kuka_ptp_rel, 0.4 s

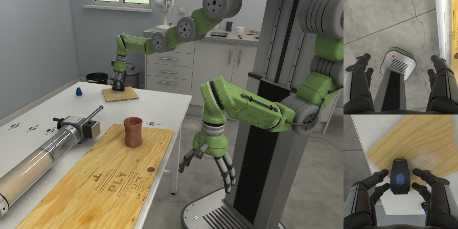R joints 73 50 1 36 156 95 32, 279 -790 51, 12 -12 -99, 70 71 0, 52, tips 18 -34 147, 18 34 147, -18 34 147, -18 -34 147. L joints -12 -31 52 94 116 152 -117, 373 133 89, 0 0 -100, 42 -91 0, 126, tips 18 74 147, 18 -74 147, -18 -74 147, -18 74 147. Torso joints 688. Camera 780 540 567, -50 -74 -45, -84 54 5

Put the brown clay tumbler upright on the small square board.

R: PTP_REL {A1 0.07, A2 -0.89, A3 1.05, A4 1.18, A5 -0.77, A6 1.78, A7 -0.71}
R: GRIP(52.9)
